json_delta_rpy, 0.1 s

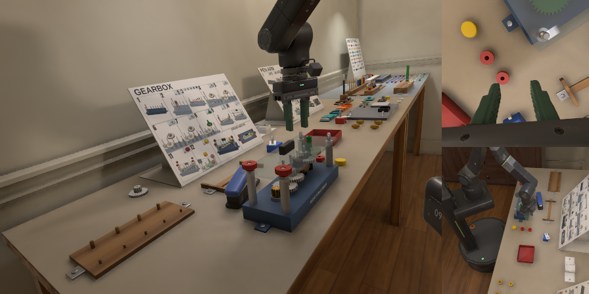R 333 -409 113, 0 -1 -100, 88 48 0, 38. Base. Camera 437 336 287, 14 -95 -28, -99 -11 -12

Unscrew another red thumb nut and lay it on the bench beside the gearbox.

{"arm": {"position": {"x": 9.4, "y": 20.2, "z": 9.1}, "rotation": {"roll": 0.4, "pitch": 0.0, "yaw": -6.9}}}
